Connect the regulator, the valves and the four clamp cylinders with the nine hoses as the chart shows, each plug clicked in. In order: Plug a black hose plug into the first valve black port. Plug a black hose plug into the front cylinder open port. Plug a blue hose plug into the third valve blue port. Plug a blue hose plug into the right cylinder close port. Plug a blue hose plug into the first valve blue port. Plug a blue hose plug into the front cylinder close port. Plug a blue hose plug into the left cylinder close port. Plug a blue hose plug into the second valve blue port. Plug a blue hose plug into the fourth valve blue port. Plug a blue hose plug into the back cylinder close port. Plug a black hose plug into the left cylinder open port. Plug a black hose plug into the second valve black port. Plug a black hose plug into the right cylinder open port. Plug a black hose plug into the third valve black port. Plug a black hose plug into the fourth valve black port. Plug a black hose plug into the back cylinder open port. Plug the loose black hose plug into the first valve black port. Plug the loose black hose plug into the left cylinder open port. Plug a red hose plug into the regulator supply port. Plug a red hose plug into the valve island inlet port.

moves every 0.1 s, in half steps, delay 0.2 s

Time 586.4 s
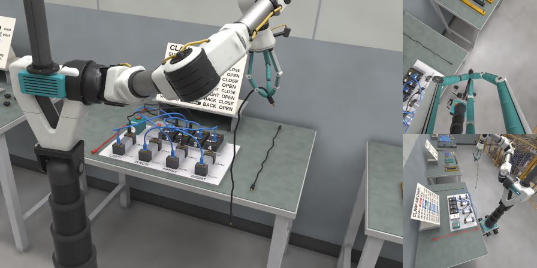C529 R560619532526596502471510405003t500494700i506502699m492506700e500578457

hold
hold
hold
hold
hold
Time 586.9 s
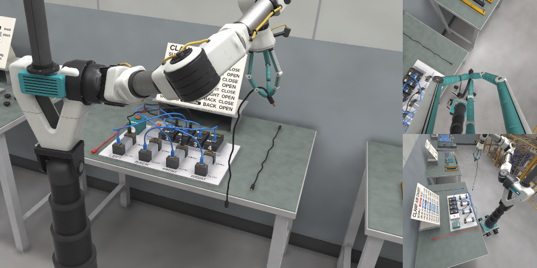C529 R560619532526596502471510405003t500494700i506502699m492507700e500578457

hold
hold
hold
hold
hold
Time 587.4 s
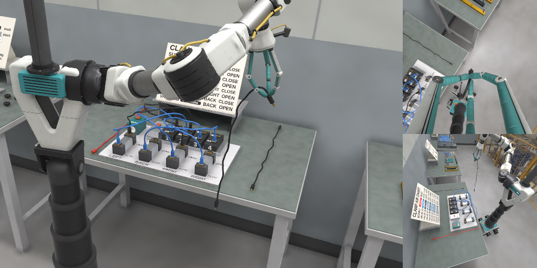C529 R560619532526596502471510405002t500494700i506502698m492507700e500578457

hold
hold
hold
hold
hold
